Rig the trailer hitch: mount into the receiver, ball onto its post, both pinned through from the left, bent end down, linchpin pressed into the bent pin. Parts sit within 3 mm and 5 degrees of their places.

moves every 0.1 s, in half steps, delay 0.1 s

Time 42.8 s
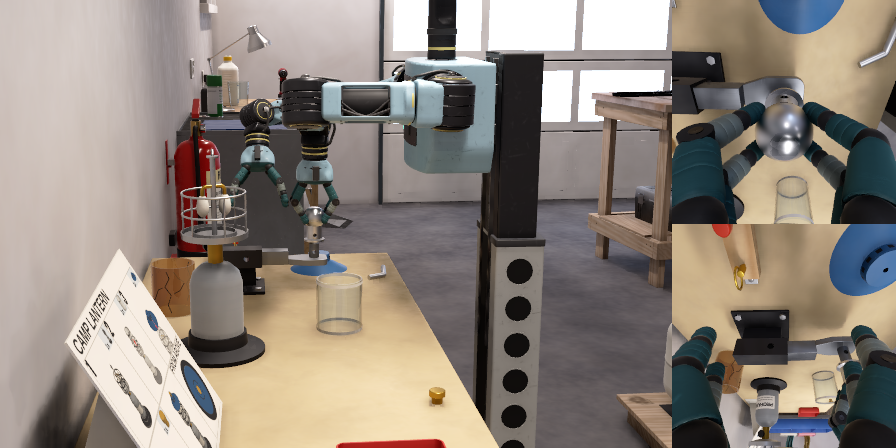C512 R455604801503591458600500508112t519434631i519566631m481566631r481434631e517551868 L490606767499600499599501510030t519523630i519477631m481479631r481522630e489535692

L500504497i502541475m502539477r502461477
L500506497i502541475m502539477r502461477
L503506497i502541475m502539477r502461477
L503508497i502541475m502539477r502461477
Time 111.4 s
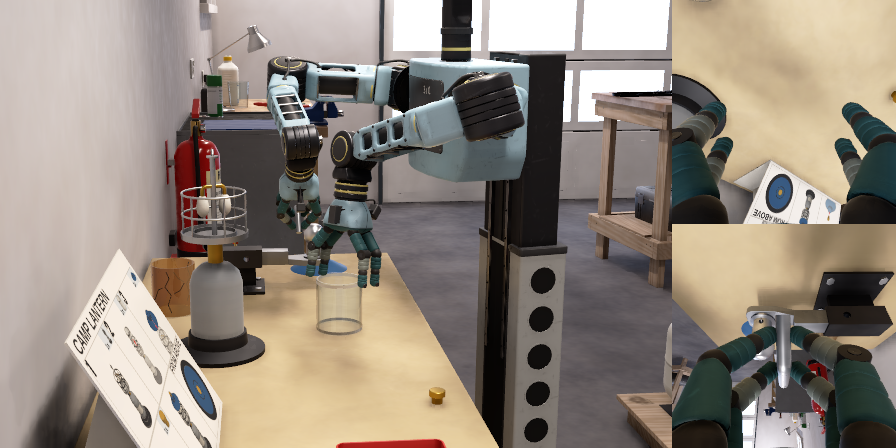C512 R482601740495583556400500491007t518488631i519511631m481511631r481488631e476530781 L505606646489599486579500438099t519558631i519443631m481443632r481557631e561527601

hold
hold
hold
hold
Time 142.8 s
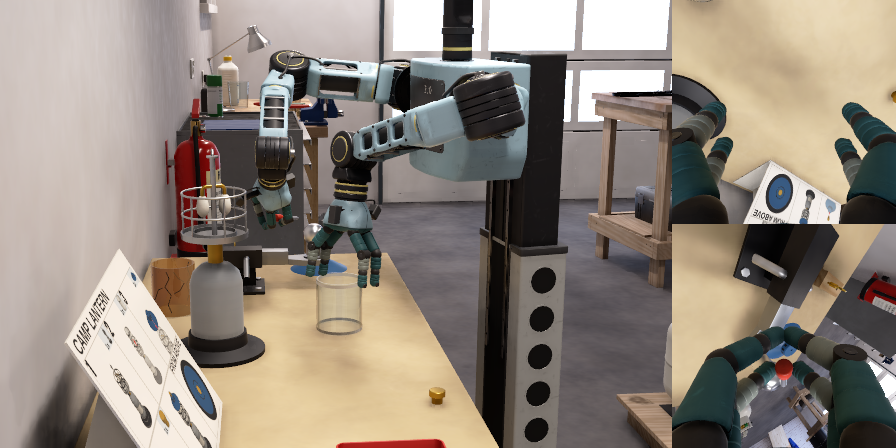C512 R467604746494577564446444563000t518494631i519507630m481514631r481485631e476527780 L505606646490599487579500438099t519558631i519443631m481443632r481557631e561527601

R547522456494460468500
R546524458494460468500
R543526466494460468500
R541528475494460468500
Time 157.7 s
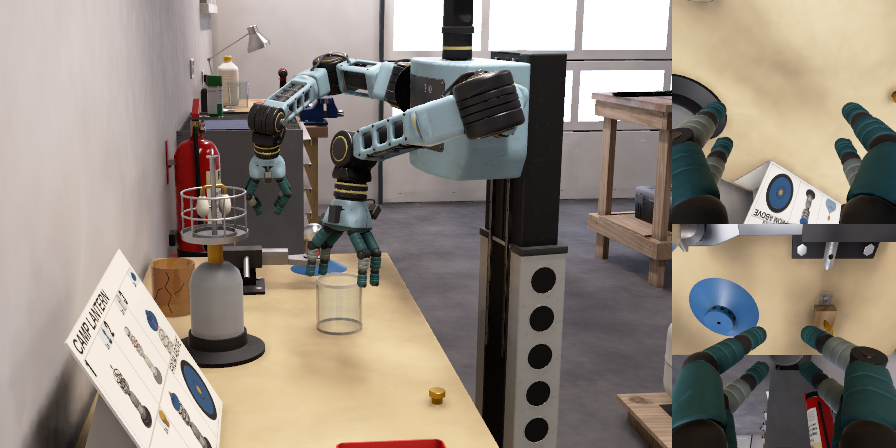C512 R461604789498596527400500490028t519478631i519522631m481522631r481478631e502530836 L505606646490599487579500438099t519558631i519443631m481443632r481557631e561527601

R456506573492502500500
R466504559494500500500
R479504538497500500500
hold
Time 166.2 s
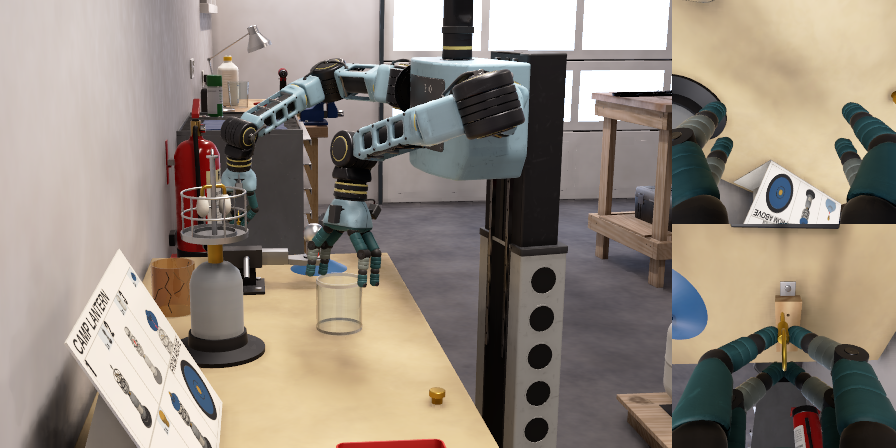C512 R444614798494598519401496489004t518489631i519510632m481505630r481494630e500533835 L505606646490599486579500438099t519558631i519443631m481443632r481557631e560527601

R526480426
R527488428e472490472
R526498429e470492471
R522508439e470494468
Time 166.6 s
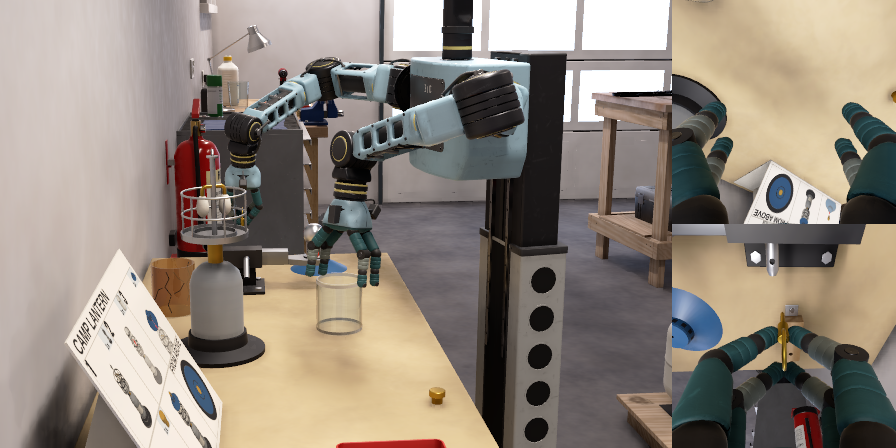C512 R447611787494598519401496489004t518489631i519510632m481505630r481494630e497532832 L505606646490599486579500438099t519558631i519443631m481443632r481557631e560527601

R519516452
R513514471
hold
hold
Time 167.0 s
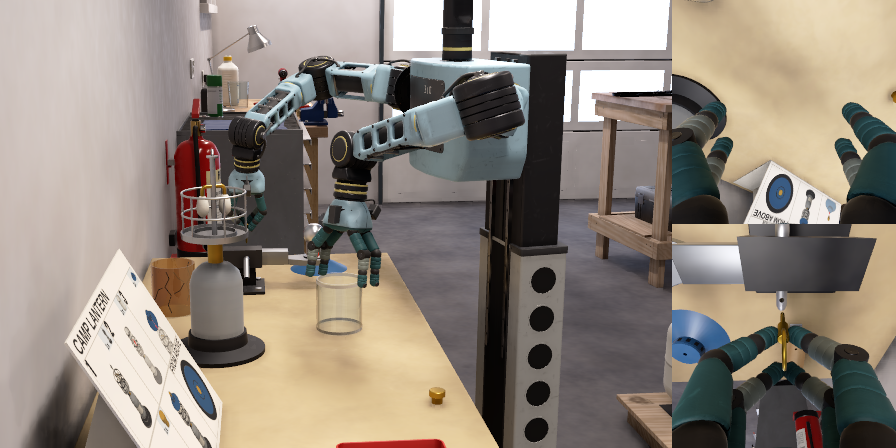C512 R450612778494598520401497489004t518489631i519510632m481505630r481494630e493531827 L505606646490599487579500438099t519558631i519443631m481443632r481557631e561527601

hold
hold
R501502499
R501504496499500499500
R501508496
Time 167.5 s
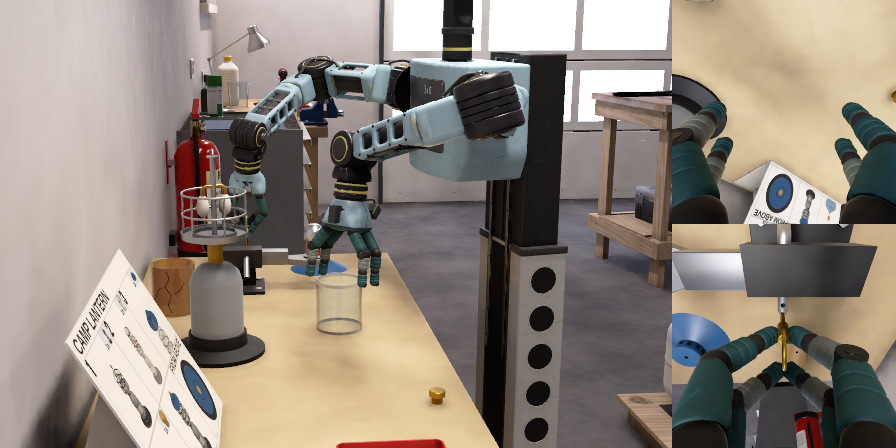C512 R450613778495598519401497489004t518489631i519510632m481505630r481494630e492532827 L505606646490599486579500438099t519558631i519443631m481443632r481557631e561527601

R501512496
R500512497
R501510499
hold
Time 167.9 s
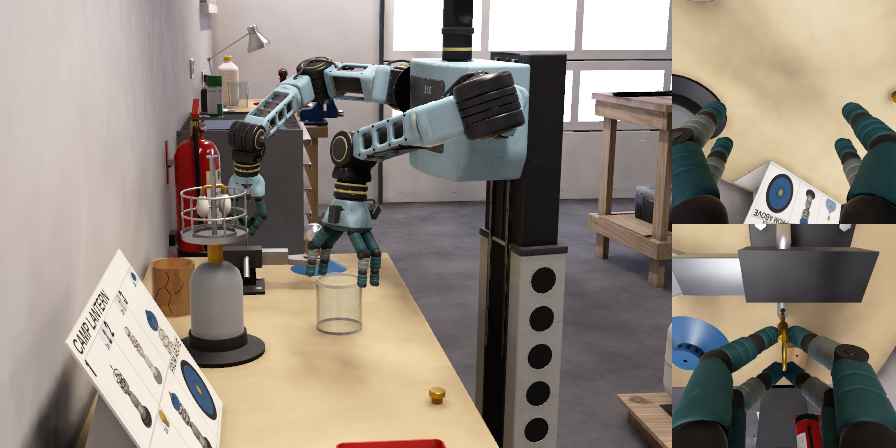C512 R450614777495598519401497489004t518489631i519510632m481505630r481494630e492532826 L505606646490599486579500438099t519558631i519443631m481443632r481557631e561527601

hold
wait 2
R501500501
R500502503
R501504501
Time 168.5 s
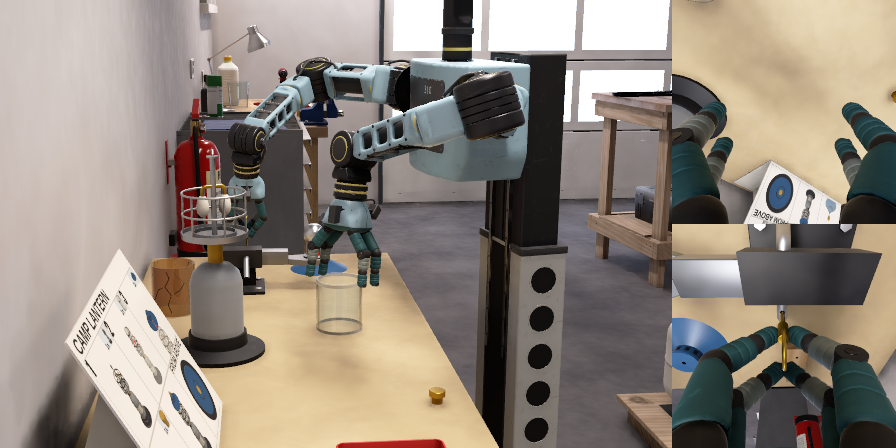C512 R450615777495598519401497489004t518489631i519510632m481505630r481494630e492532826 L505606646490599486579500438099t519558631i519443631m481443632r481557631e561527601

R501508501
R503510500
R501512501
R504514501
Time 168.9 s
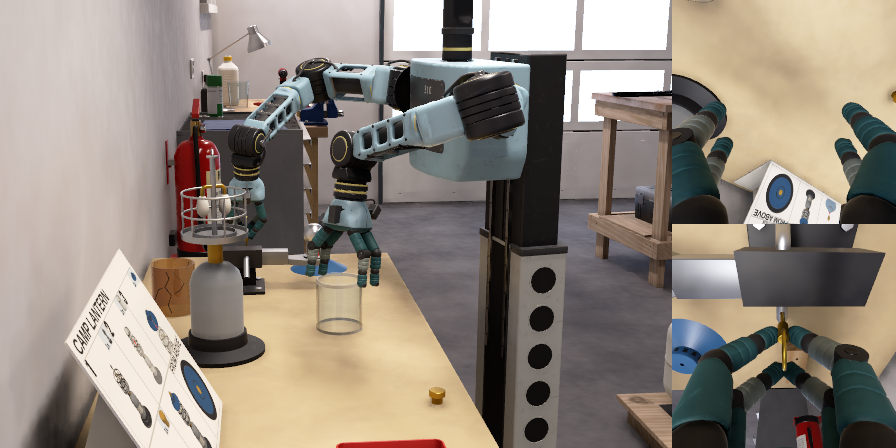C512 R450617777495598519401497489004t518489631i519510632m481505630r481494630e491533826 L505606646490599486579500438099t519558631i519443631m481443632r481557631e561527601

R504512501
R504510501
R501504501
hold
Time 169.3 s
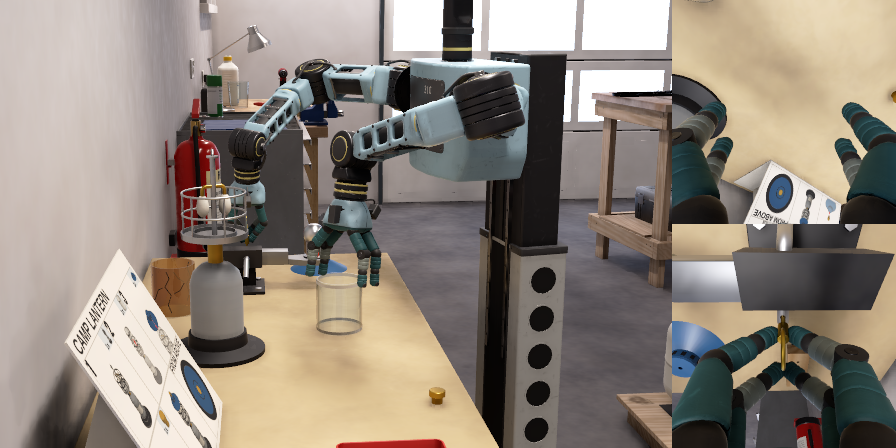C512 R450618777495598519401497489004t518489631i519510631m481505630r481494630e491533825 L505606646490599486579500438099t519558631i519443631m481443632r481557631e561527601

hold
R500502500
R500504500
R500508500
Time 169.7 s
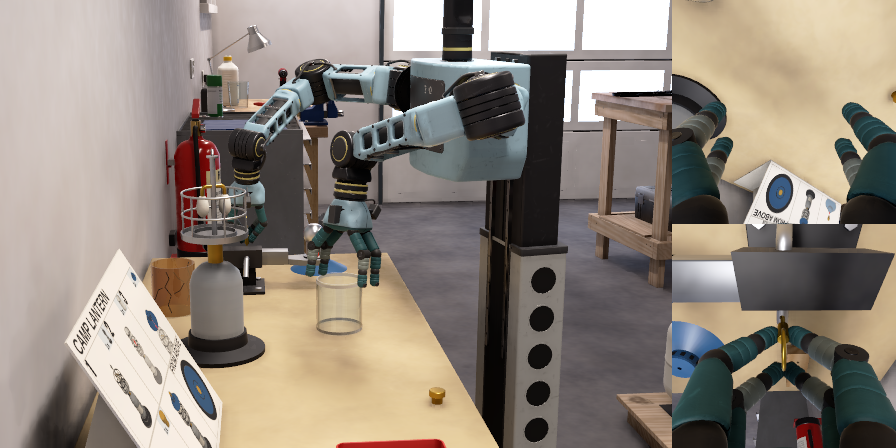C512 R450619777495598519401497489004t518489631i519510631m481505630r481494630e491534825 L505606646490599487579500438099t519558631i519443631m481443632r481557631e561527601

R500510500
R500514500
R501514499
R503512500
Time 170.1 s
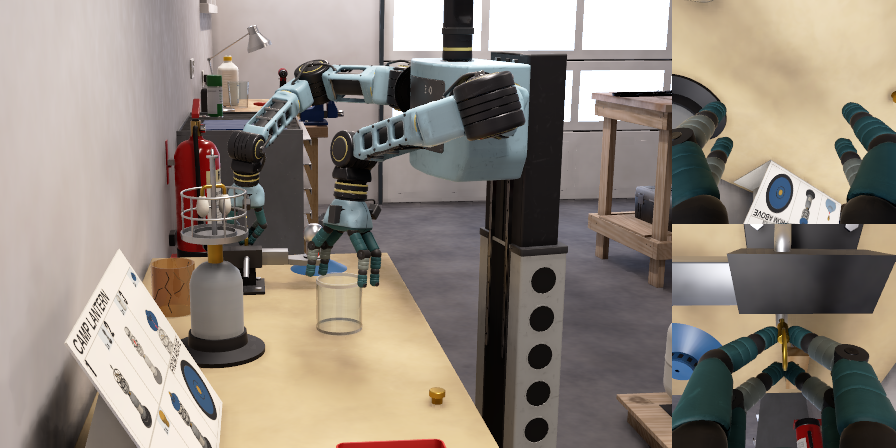C512 R450620777495598519401497489004t518489631i519510631m481505630r481494630e491534825 L505606646490599487579500438099t519558631i519443631m481443632r481557631e561527601

R503510500
hold
hold
hold
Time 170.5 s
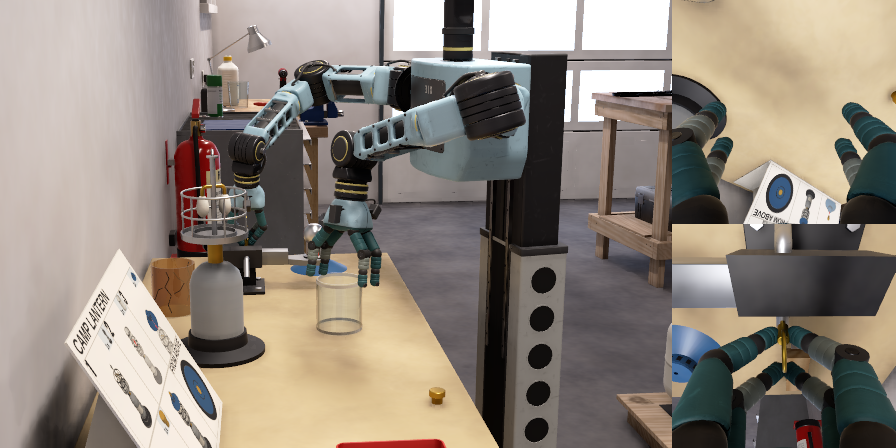C512 R450621777495598518401497489004t518489631i519510631m481505630r481494630e490534825 L505606646490599486579500438099t519558631i519443631m481443632r481557631e561527601

Rt500509496i500485493m500489494r500511494
Rt500514494i500478489m500482490r500518490
Rt500515493i500477487m500481489r500519489
hold
R501506501
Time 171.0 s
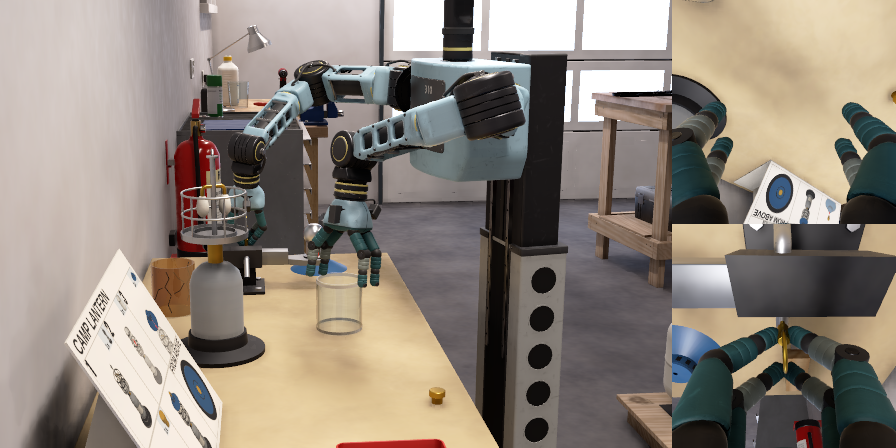C512 R450621777495598518401497489003t518490630i519509631m481505630r481494630e490535825 L505606646490599486579500438099t519558631i519443631m481443632r481557631e561527601

R501508501
R501510501
R501514501
R501514501
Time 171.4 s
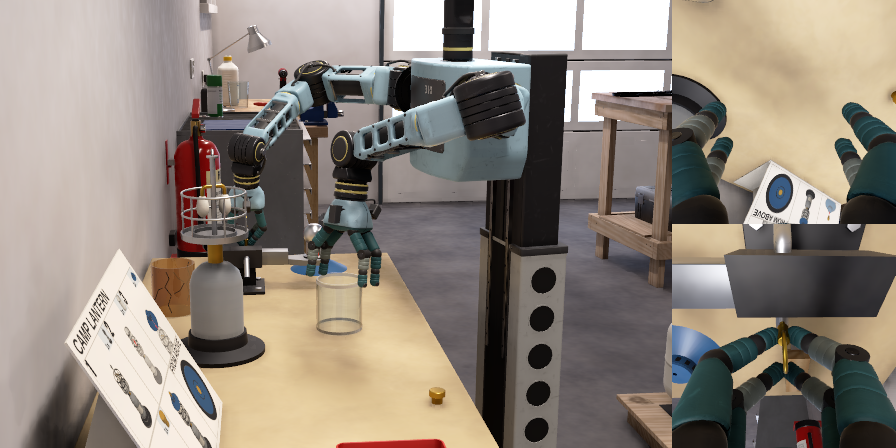C512 R450621777495598518401497489003t518490630i519509631m481505630r481494630e490535825 L505606646490599487579500438099t519558631i519443631m481443632r481557631e561527601

R503516503
R501514501
R501512501
hold
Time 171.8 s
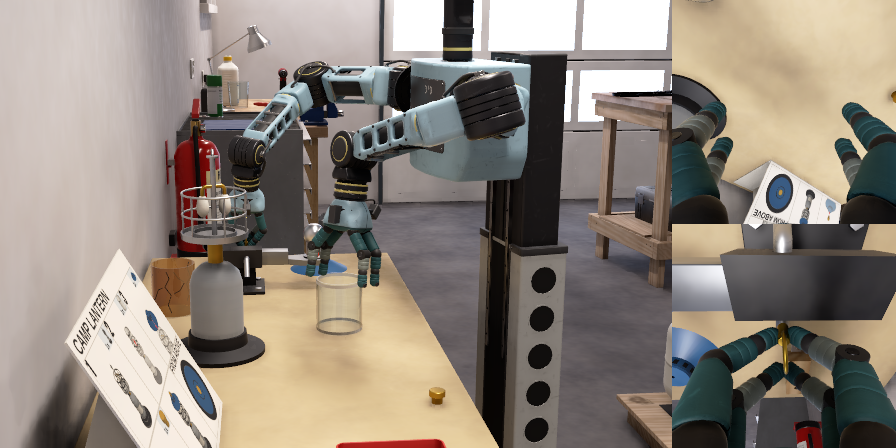C512 R450623777495598518401497489003t518490630i519509631m481505630r481494630e490535824 L505606646490599487579500438099t519558631i519443631m481443632r481557631e561527601

hold
R503506500
hold
hold
hold
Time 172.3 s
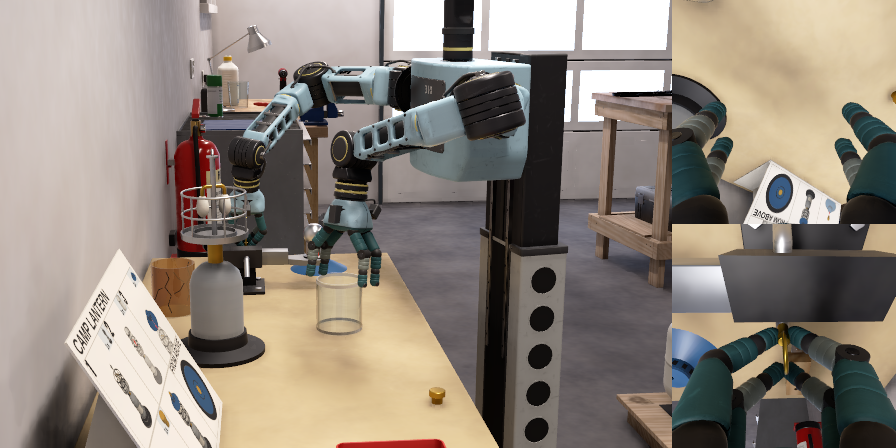C512 R450623777495598518401497489003t518490630i519509631m481505630r481494630e490535824 L505606646490599487579500438099t519558631i519443631m481443632r481557631e561527601

R503508503
Rt501514494i499477488
R503510503
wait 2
R501506501
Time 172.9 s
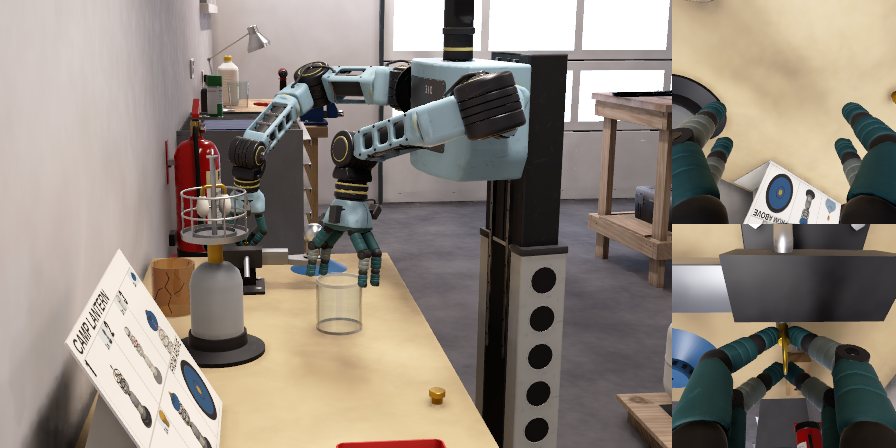C512 R450624777495598518401497489003t518490630i519509631m481505630r481494630e490535824 L505606646490599487579500438099t519558631i519443631m481443632r481557631e561527601

R501504501
R503502500i499477488
R503500500i499477488
R501498499i499477488
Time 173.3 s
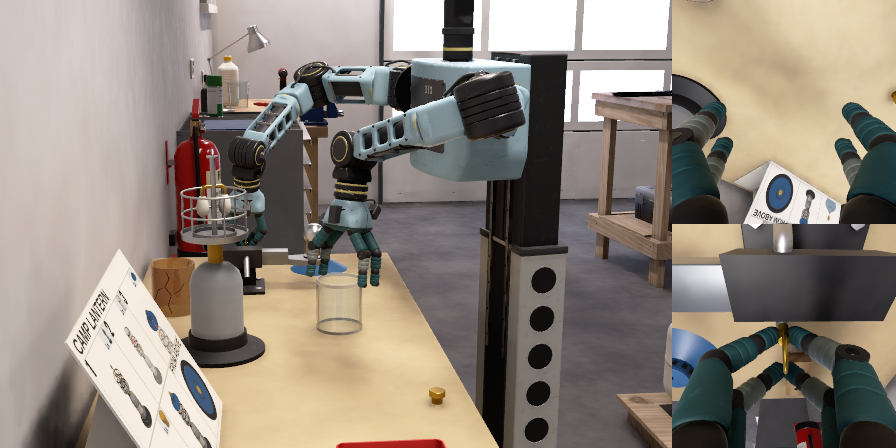C512 R450623777495598518401497489003t518490630i519509631m481505630r481494630e490535824 L505606646490599487579500438099t519558631i519443631m481443632r481557631e561527601

R501498499i499477488
R501496499i499477488
R501496499i499477488
R501496499i499477488
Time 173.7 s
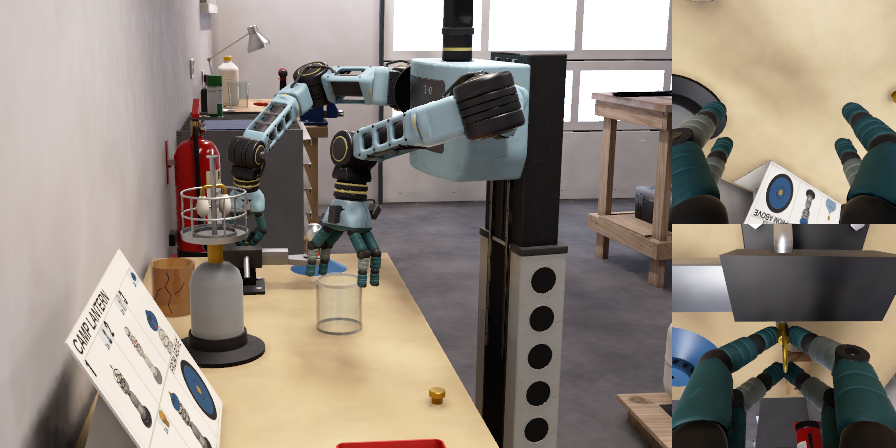C512 R450623777495598519401497489003t519490631i519509631m481505630r481494630e490535824 L505606646490599486579500438099t519558631i519443631m481443632r481557631e561528601

Ri499477488
Ri499477488
Ri499477488
hold
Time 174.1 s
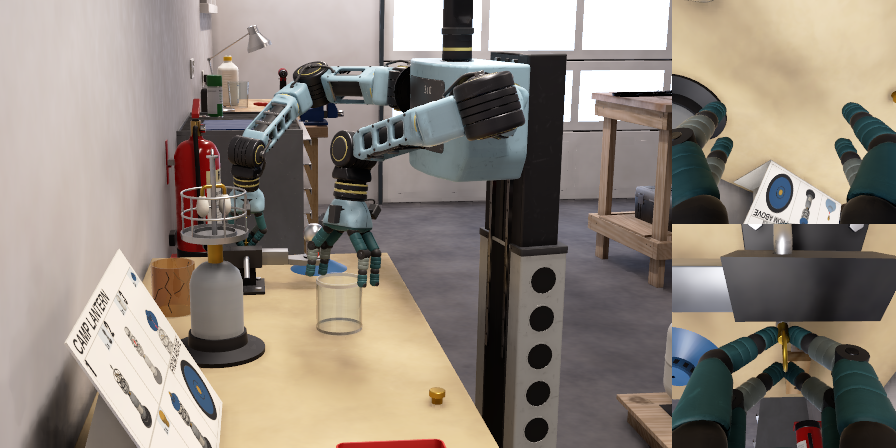C512 R450623777495598519401497489003t519490631i519509631m481505630r481494630e490535824 L505606646490599486579500438099t519558631i519443631m481443632r481557631e561527601

hold
R503498503
hold
R503496505
hold
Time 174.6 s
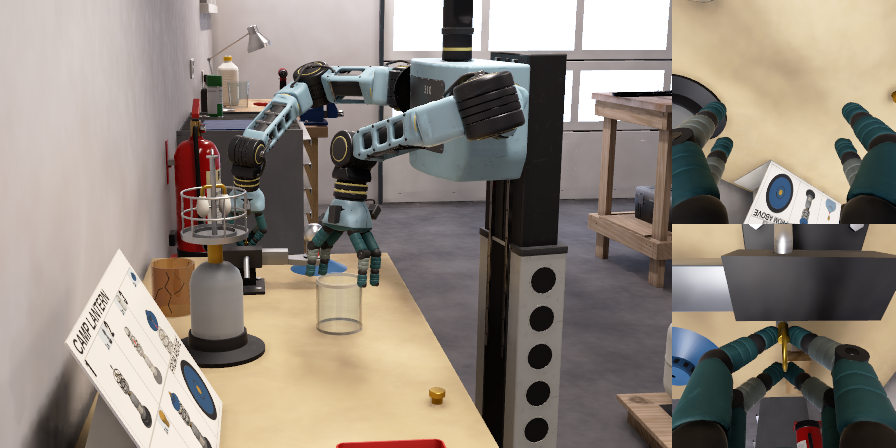C512 R450623777495598519401497489003t519490631i519509631m481505630r481494630e490535824 L505606646490599487579500438099t519558631i519443631m481443632r481557631e561527601

hold
hold
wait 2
R500500503
R502502504
